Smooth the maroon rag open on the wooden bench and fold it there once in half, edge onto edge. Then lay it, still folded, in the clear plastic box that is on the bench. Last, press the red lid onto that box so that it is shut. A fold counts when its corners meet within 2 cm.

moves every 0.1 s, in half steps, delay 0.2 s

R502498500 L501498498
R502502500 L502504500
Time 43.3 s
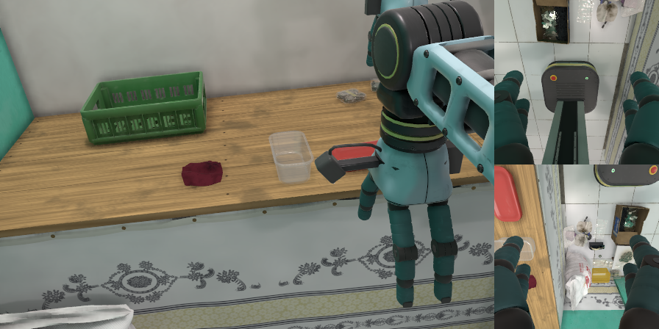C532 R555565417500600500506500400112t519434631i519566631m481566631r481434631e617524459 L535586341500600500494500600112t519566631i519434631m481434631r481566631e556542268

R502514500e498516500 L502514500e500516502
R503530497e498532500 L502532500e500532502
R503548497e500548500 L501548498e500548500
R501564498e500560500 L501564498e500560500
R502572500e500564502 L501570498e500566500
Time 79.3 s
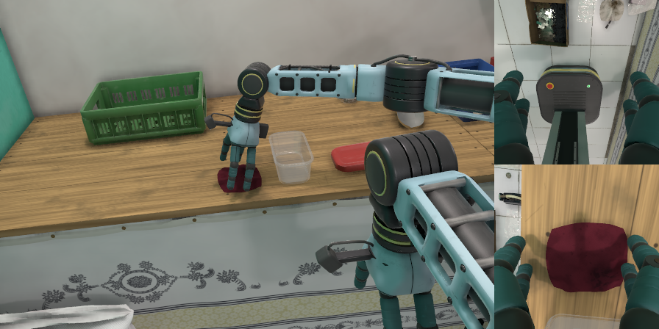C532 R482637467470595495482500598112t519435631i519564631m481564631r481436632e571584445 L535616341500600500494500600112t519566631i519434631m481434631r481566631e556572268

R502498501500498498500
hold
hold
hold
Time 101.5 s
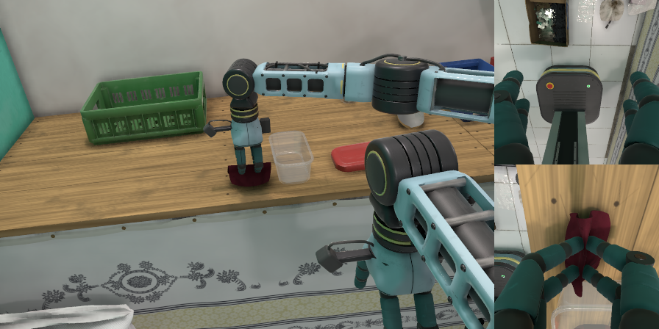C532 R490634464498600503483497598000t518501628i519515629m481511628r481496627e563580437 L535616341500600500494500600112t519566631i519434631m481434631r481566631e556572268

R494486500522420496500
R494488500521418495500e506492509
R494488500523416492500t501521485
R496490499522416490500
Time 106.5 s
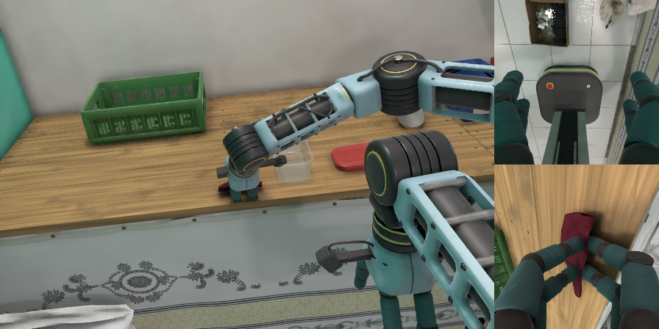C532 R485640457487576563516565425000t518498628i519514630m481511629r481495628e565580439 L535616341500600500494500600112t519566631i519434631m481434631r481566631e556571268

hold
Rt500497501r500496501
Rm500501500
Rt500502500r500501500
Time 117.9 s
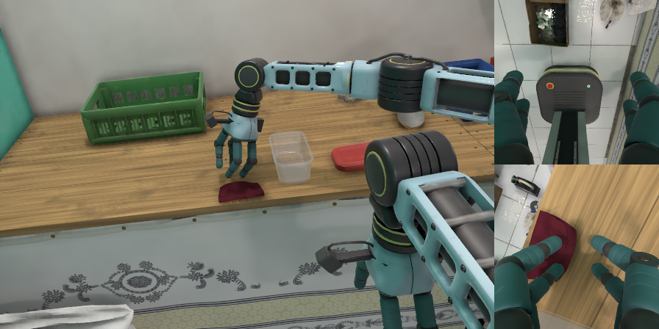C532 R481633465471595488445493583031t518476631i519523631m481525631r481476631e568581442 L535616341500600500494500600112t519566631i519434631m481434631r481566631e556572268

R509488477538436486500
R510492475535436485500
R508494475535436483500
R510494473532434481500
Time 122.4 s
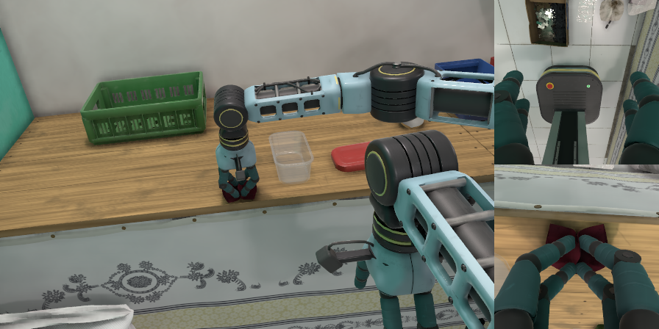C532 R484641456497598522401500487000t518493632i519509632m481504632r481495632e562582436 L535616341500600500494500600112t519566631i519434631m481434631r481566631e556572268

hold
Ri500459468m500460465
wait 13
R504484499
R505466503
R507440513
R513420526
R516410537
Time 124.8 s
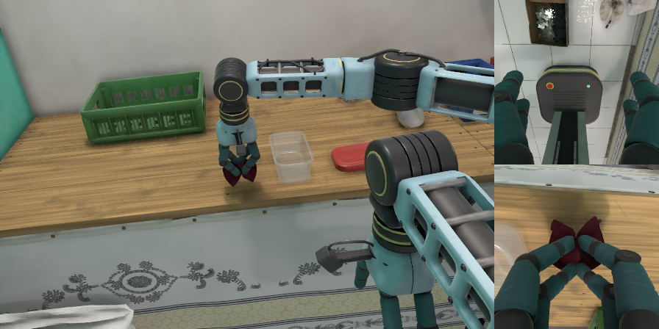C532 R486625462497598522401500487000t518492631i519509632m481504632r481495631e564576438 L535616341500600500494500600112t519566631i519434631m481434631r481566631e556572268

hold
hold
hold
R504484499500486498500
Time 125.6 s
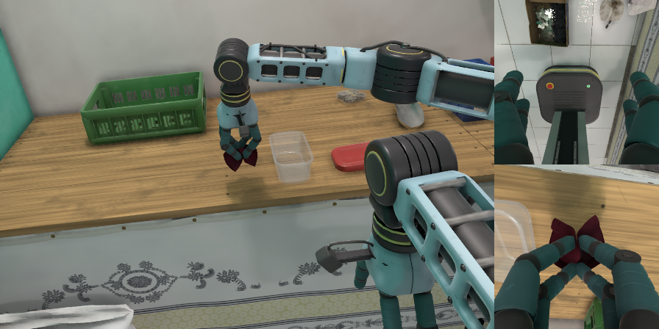C532 R487619463497598521403502476000t518492631i519509632m481504632r481495631e564574438 L535616341500600500494500600112t519566631i519434631m481434631r481566631e556572268

R533482514494448493500t500529481
R537488517494448493500e536494534
R540490519494450493500
R540494519494450493500
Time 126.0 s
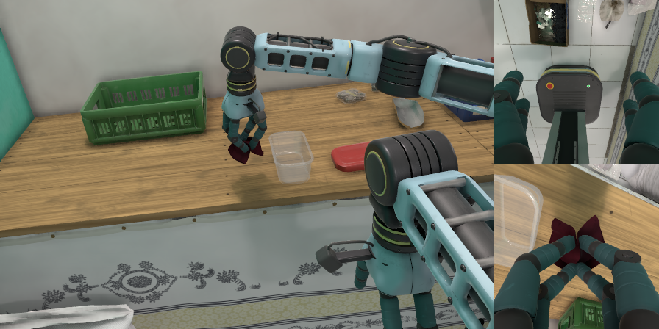C532 R491616466495599517413504450000t518493631i519509632m481504632r481495631e569573443 L535616341500600500494500600112t519566631i519434631m481434631r481566631e556572268

R540494519495450495500
R540496519495448495500
R540498519495448495500
R540498519495448495500
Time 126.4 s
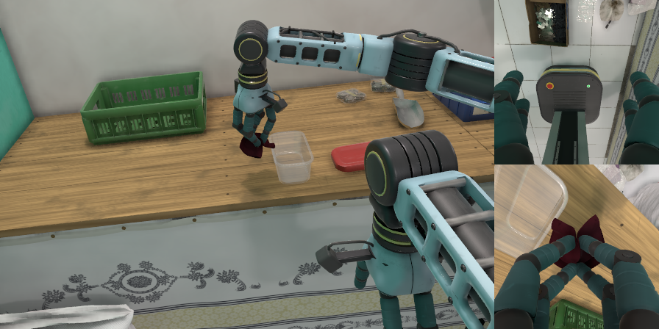C532 R497616469494599512430505429000t519493631i519509632m481504632r481495631e575573448 L535616341500600500494500600112t519566631i519434631m481434631r481566631e556572268

R540498519495448497500
R540498519495448497500
R540498519495450497500
R540498519495450497500
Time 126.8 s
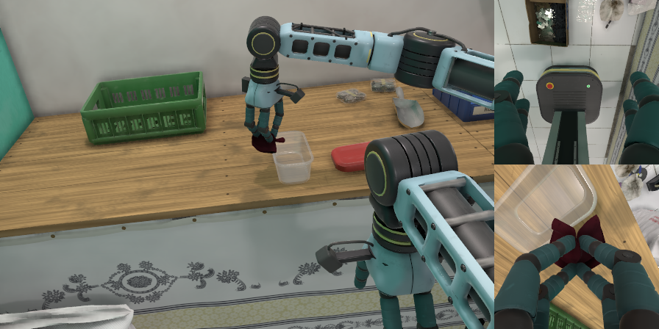C532 R503616472493599508452504412000t519493631i519509632m481504632r481495631e581574452 L535616341500600500494500600112t519566631i519434631m481434631r481566631e556572268

R538498519496448499500
R538498519496448499500
R538498519496448501500
R540500519496448501500
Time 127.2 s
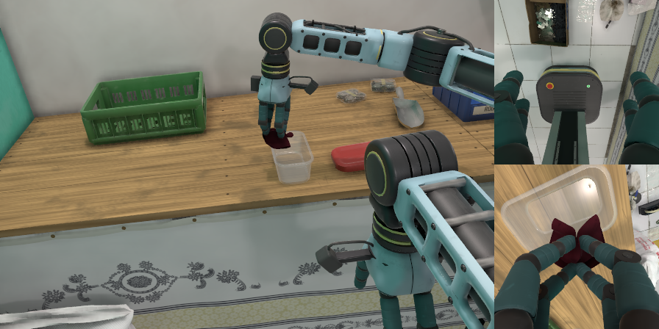C532 R508616475492600504477502403000t519493631i519509632m481504632r481495631e586575455 L535616341500600500494500600112t519566631i519434631m481434631r481566631e556572268

R537500515496452501500
R528500511498464500500
hold
hold
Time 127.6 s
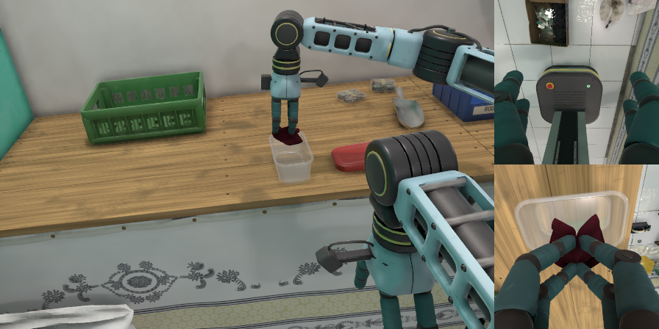C532 R514616477491600500503500400000t519493631i519509632m481504632r481495631e591576457 L535616341500600500494500600112t519566631i519434631m481434631r481566631e556572268

hold
hold
hold
R502522500
R501544498
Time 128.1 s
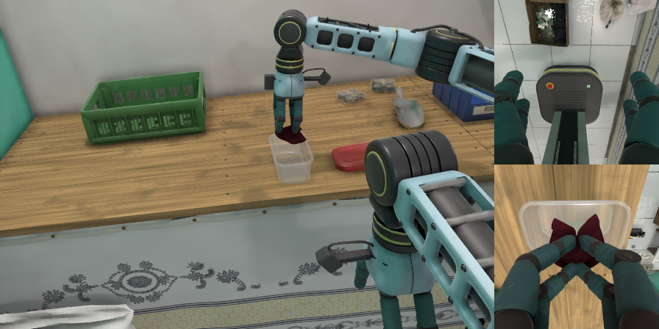C532 R514616478491600499507500400000t519493631i519509632m481504632r481495631e592576458 L535616341500600500494500600112t519566631i519434631m481434631r481566631e556572268

R501564498
R502572500
R502570500
R504566499
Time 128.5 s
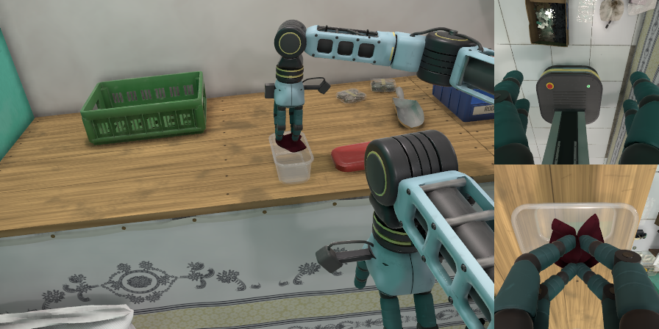C532 R514624478492600499506500400000t519493631i519509632m481504632r481495631e592577458 L535616341500600500494500600112t519566631i519434631m481434631r481566631e556572268

R501562498
R501560498
R501552498
R504542499t499528482i500459468m500460466
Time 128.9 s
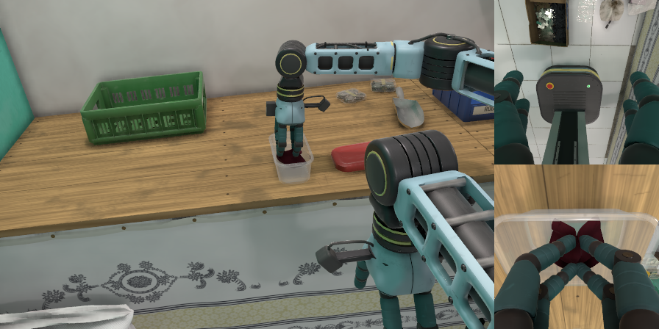C532 R514635478492600499506500400000t519493631i519509632m481504632r481495631e593579458 L535616341500600500494500600112t519566631i519434631m481434631r481566631e556572268

R504526499t499521488i500467478m500469477r500529479
Rt499507496i500486492m500489492r500511493
Rt499497499i500501498m500506498r500496499
Rt500495500i500502499m500507499r500494500
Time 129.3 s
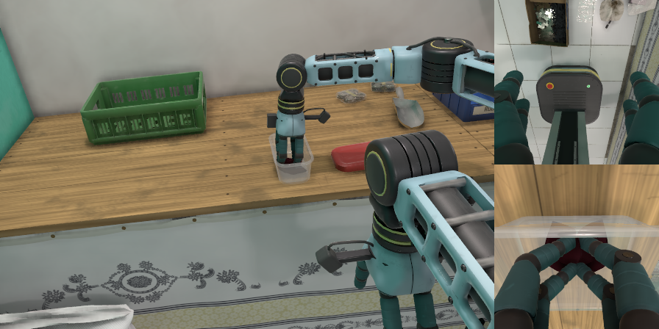C532 R514640478492600499506500400001t519493631i519510632m481504632r481494631e593581458 L535616341500600500494500600112t519566631i519434631m481434631r481566631e556572268

Ri500502499
Rt500497501i500502500
Rt500499500i500501500
Rt500496500i500504500m500505500r500496500
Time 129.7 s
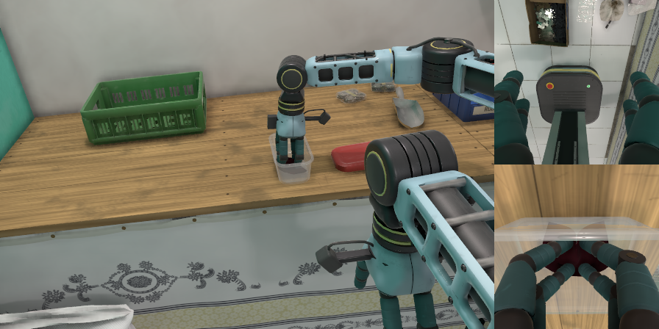C532 R514640478492600499506500400007t519488631i519512631m481511631r481489631e593581458 L535616341500600500494500600112t519566631i519434631m481434631r481566631e556572268

Rt500495500m500504500
Rt500497500
hold
Rt500497500i500504500m500504500r500495500
Rm500504500r500496500
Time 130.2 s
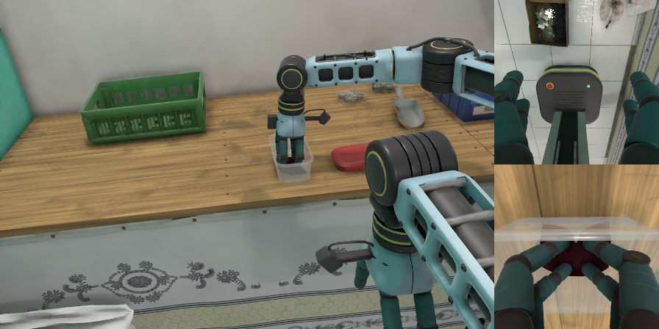C532 R514640478492600499506500400015t519484631i519515631m481515631r481485631e593581458 L535616341500600500494500600112t519566631i519434631m481434631r481566631e556572268

hold
hold
Rt500496500i500504500m500505500r500496500
Rm500504500r500496500
hold
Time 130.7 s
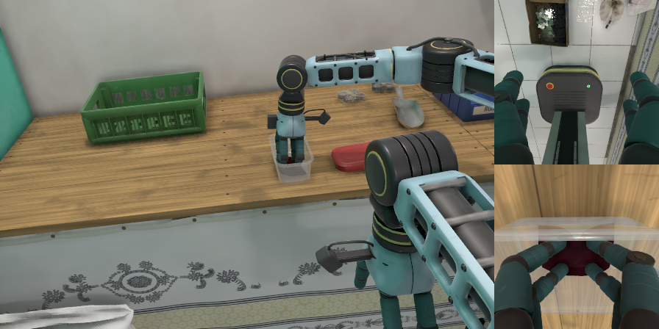C532 R514640478492600499506500400021t519481631i519519631m481518631r481482631e593581458 L535616341500600500494500600112t519566631i519434631m481434631r481566631e556572268

hold
Rt500496500i500505500m500504500r500495500
Rm500504500r500496500
hold
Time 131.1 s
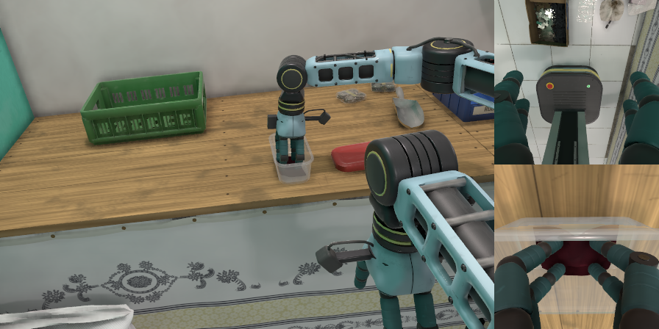C532 R514640478492600499506500400030t519477631i519523631m481523631r481477631e593581458 L535616341500600500494500600112t519566631i519434631m481434631r481566631e556572268

hold
Rt500498500i500502500m500503500r500497500
Rt500498500i500502500
hold
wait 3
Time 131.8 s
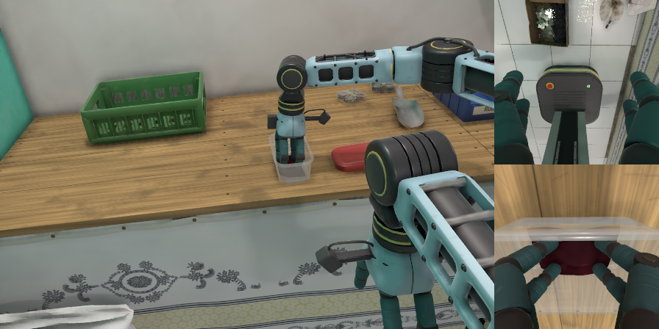C532 R514640478492600499506500400039t519472631i519528631m481528631r481472631e593581458 L535616341500600500494500600112t519566631i519434631m481434631r481566631e556572268

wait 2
R500492498
R501462498
R501428498t500494500i500506500m500506500r500494500
R502398500t500489500i500511500m500511500r500489500e496476499 Le500502502
R502390500t500490500
R502416500
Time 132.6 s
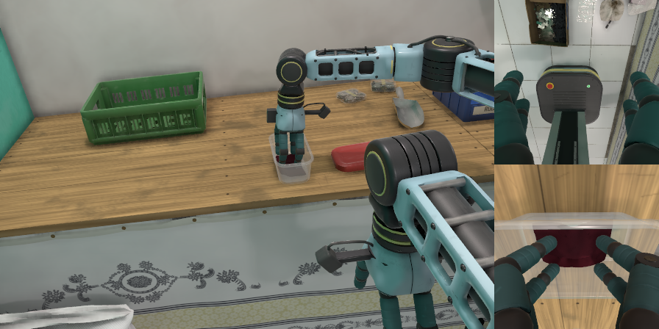C532 R514632478491600499507500400049t519467631i519532631m481532631r481468631e593579458 L535616341500600500494500600112t519566631i519434631m481434631r481566631e556572268

R501450498
hold
hold
hold
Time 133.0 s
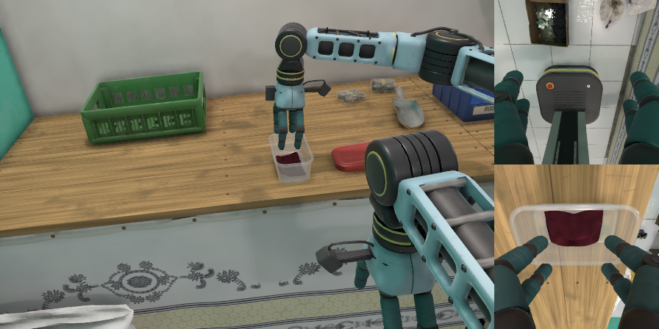C532 R514622478491600499507500400061t519461631i519538631m481538631r481461631e593577458 L535616341500600500494500600112t519566631i519434631m481434631r481566631e556572268

hold
R537490501500500498500t500496500i500504500m500504500r500496500
R573484504501500496500t500494500i500506500m500506500r500494500
R609486507500500492500t500493500i500507500m500507500r500493500
R626492509501498489500i500506500
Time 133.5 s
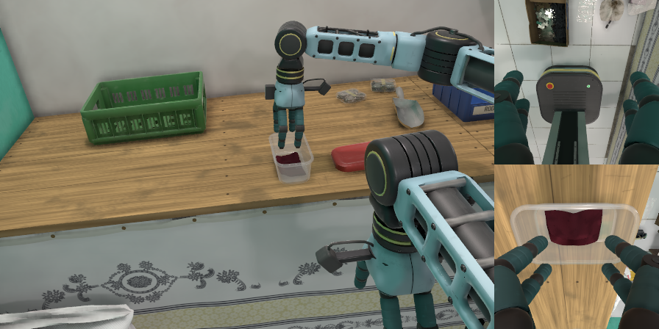C532 R516622478492600499507500400064t519459631i519540631m481540631r481460631e596577459 L535616341500600500494500600112t519566631i519434631m481434631r481566631e556572268

R634504509501498487500t500494500i500507500m500507500r500494500
R636512508501500487500t500495500i500506500m500506500r500494500e608510511
R636520506499500488500t500493500i500507500m500507500r500493500e609512505
R634530507499500488500i500506500m500506500r500494500e605512498
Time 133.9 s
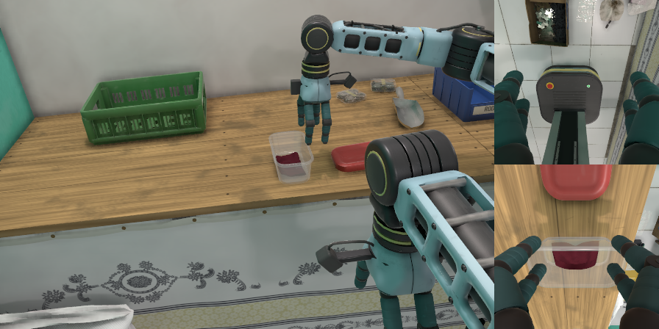C532 R534621479496600501507501400079t519452631i519548631m481547631r481453631e613577462 L535616341500600500494500600112t519566631i519434631m481434631r481566631e556572268

R630542508498500486500t500486500i500515500m500515500r500485500e601512491 Le500502500
R621548506498500486500
R590540504
R554524501
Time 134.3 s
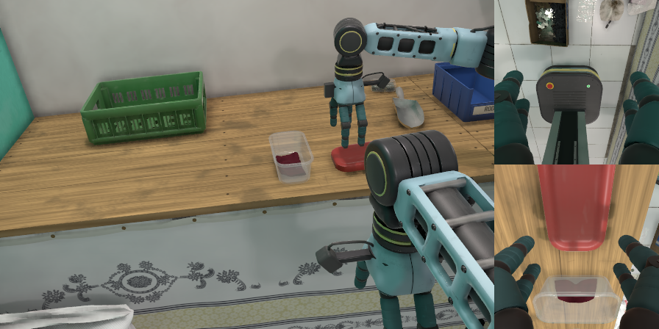C532 R554626481502600501507501400103t519440631i519559631m481559632r481441632e629579461 L535616341500600500494500600112t519566631i519434631m481434631r481566631e556572268

Rt500499500
hold
hold
hold
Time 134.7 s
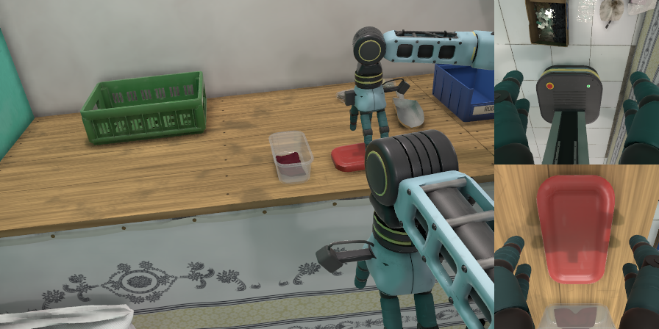C532 R563630481506600500507500400112t519435631i519565631m481565631r481435631e634580460 L535616341500600500494500600112t519566631i519434631m481434631r481566631e556572268

R502526500
R500552498
R500566498
R501562498
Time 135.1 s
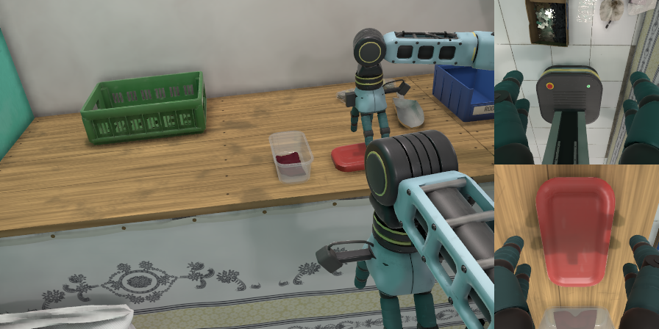C532 R563633481506600500507500400112t519435631i519565631m481565631r481435631e634579460 L535616341500600500494500600112t519566631i519434631m481434631r481566631e556572268

R501540498
hold
hold
R502502500t500506500i500494500m500495500r500505500
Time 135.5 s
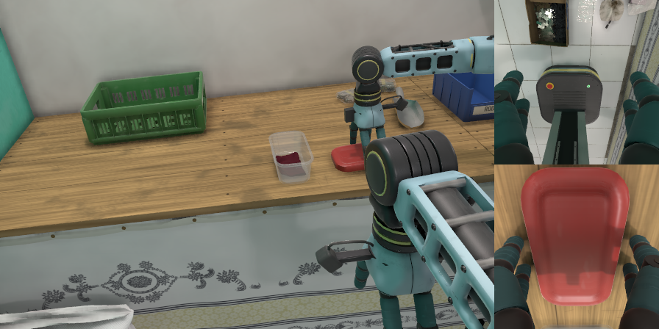C532 R563641481506600500507500400112t519435631i519565631m481565631r481435631e633579460 L535616341500600500494500600112t519566631i519434631m481434631r481566631e556572268

R502500500t500512500i500488500m500489500r500511500
Rt500511500i500488500m500489500r500511500
Rt500510499i500490499m500490499r500510499
Rt500504501i500493501m500495501r500505501
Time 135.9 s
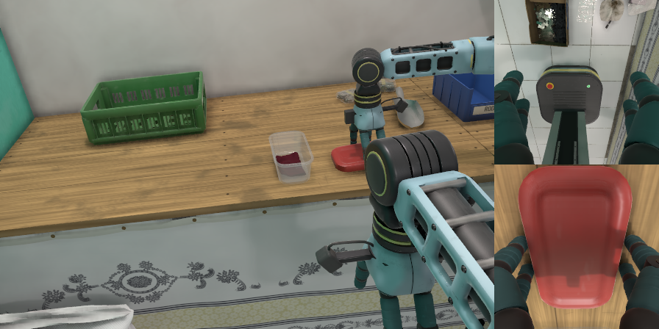C532 R563641481506600500507500400096t519445631i519556631m481557632r481444632e633579460 L535616341500600500494500600112t519566631i519434631m481434631r481566631e556572268

Rt500516502i500474503m500476503r500524503
Rt500528501i500455498m500457499r500542499
Rt500533499i500450495m500451496r500548496
Rm500452495r500548495
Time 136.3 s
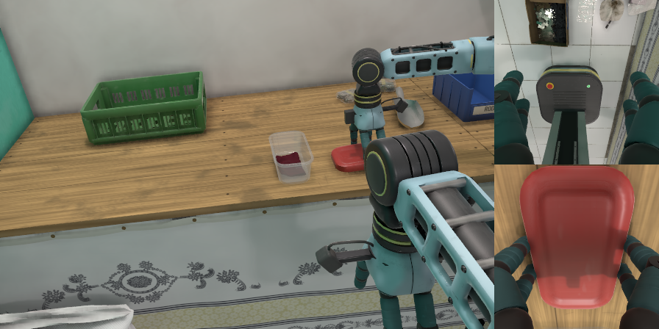C532 R563641481506600500507500400091t519447631i519554632m481554632r481447632e633579460 L535616341500600500494500600112t519566631i519434631m481434631r481566631e556572268

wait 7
R501494498
R501482498
R501464498
R502442500
R502430500e498506499
R502440500e496506501
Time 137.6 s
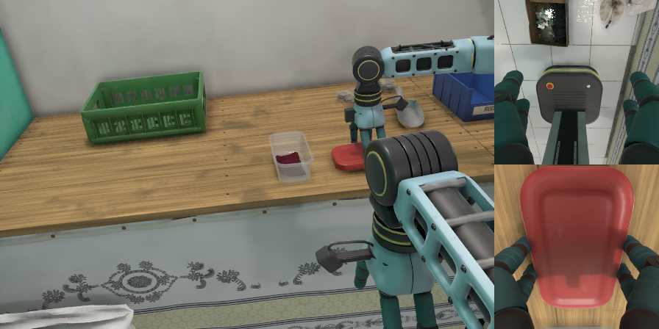C532 R563638481506600500507500400091t519447631i519554632m481554632r481447632e634579460 L535616341500600500494500600112t519566631i519434631m481434631r481566631e556572268

Re496506501
hold
hold
hold
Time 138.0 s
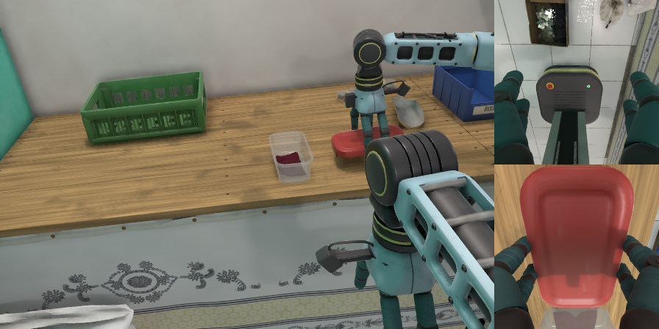C532 R563630481506600500507500400091t519447631i519554632m481554632r481447632e634580460 L535616341500600500494500600112t519566631i519434631m481434631r481566631e556572268

hold
R491484498502516501500
R483468496503530503500
R474456496503542505500
R470452495503546505500
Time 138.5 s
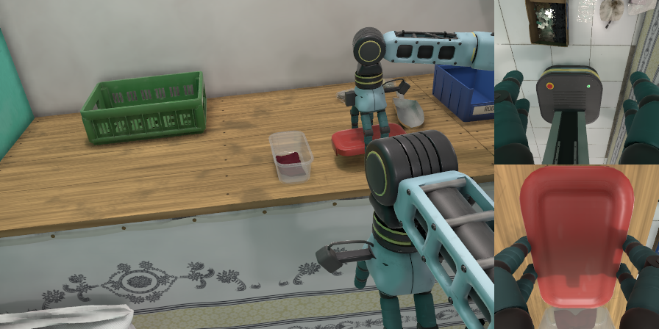C532 R563629481506600500504500400091t519447631i519554632m481554632r481447632e633580460 L535616341500600500494500600112t519566631i519434631m481434631r481566631e556572268

R466456494503548505500
R461460493503548505500
R455466495504548507500
R451472494502548508500
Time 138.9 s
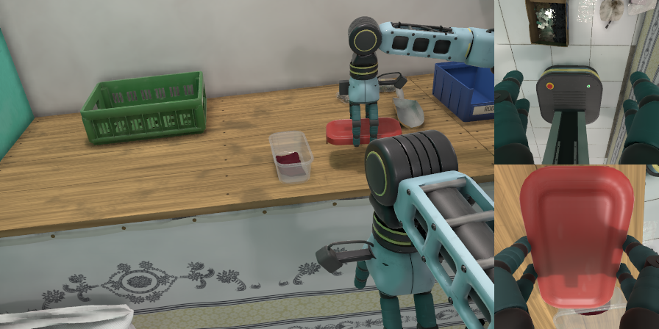C532 R558623481503600501480502402091t519447631i519554632m481554632r481447632e629579461 L535616341500600500494500600112t519566631i519434631m481434631r481566631e556572268

R449478495502548508500
R447484493502548508500
R447488493502548508500
R445492494502548508500
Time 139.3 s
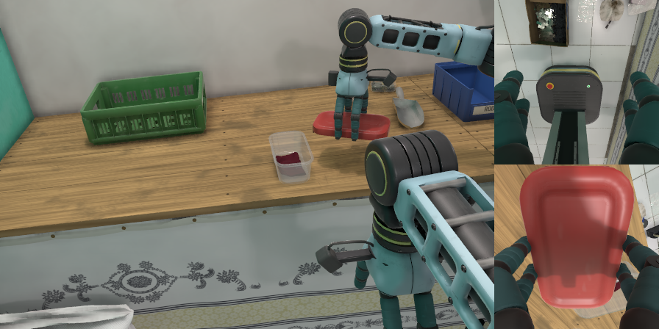C532 R550619480500600502455501411091t519447631i519554632m481554632r481447632e622578462 L535616341500600500494500600112t519566631i519434631m481434631r481566631e556572268

R445494494500548508500
R445496494500548508500
R444498492500548508500
R444498492500548508500
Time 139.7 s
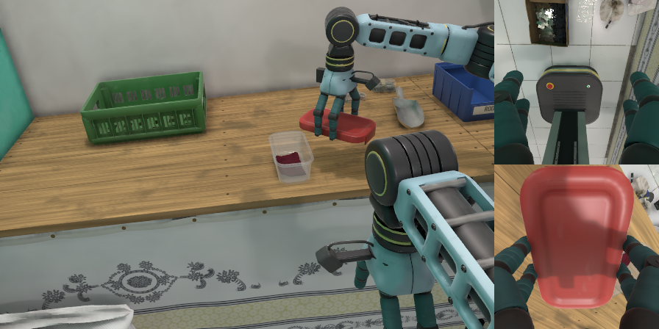C532 R541618479497600502434500425091t519447631i519554632m481554632r481447632e615578462 L535616341500600500494500600112t519566631i519434631m481434631r481566631e556572268

R444498492500548508500
R445498494500548508500
R445498494500548508500
R445498494498548509500
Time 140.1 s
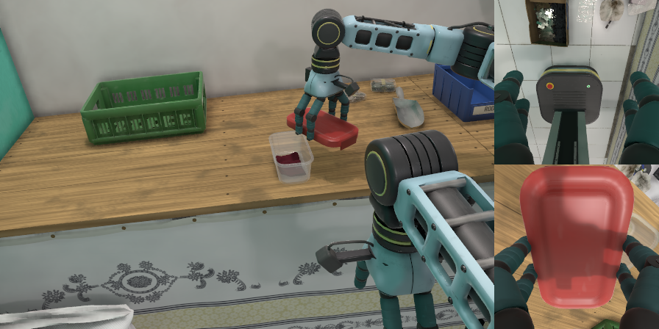C532 R532618478494600503417497444091t519447631i519554632m481554632r481447632e609577462 L535616341500600500494500600112t519566631i519434631m481434631r481566631e556572268

R445500494498548509500
R447504493498548509500
R453512494498548509500
R462518495498546509500
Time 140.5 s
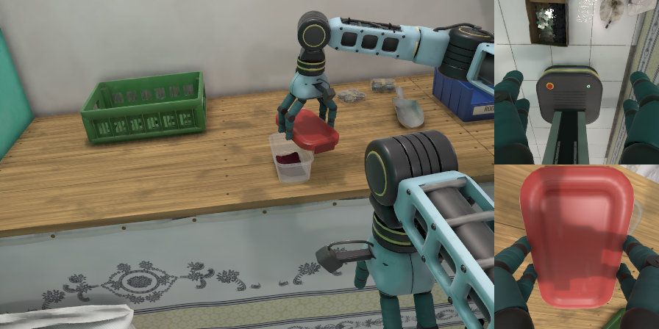C532 R524618478491600504406493467091t519447631i519554632m481554632r481447632e601577461 L535616341500600500494500600112t519566631i519434631m481434631r481566631e556572268

R476516496498534507500
hold
hold
hold
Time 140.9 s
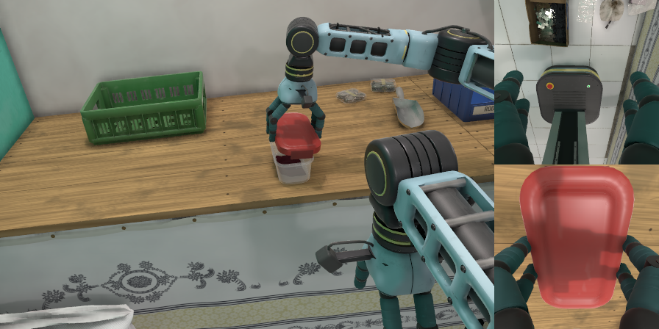C532 R517620477489599505401489489091t519447631i519554632m481554632r481447632e598577460 L535616341500600500494500600112t519566631i519434631m481434631r481566631e556572268

hold
hold
R501506498
R501512498
R501518496
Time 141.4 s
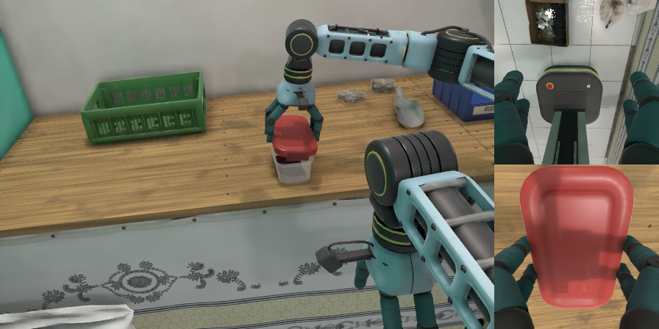C532 R517621477488599505401489491091t519447631i519554632m481554632r481447632e598577460 L535616341500600500494500600112t519566631i519434631m481434631r481566631e556572268

R501520496501500498500
R501522496
R499520496
R498514499
